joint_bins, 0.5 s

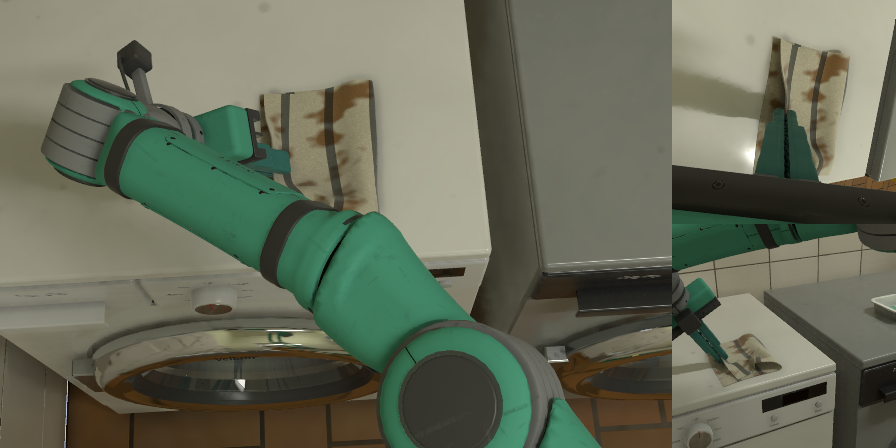R joints -26 86 -112 28 80 -91 53, 754 374 24, 24 -47 -85, 0 -88 48, 2. Camera 324 294 991, 35 2 -94, -5 -100 -4

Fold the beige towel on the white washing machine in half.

125 129 129 122 128 127 124 0
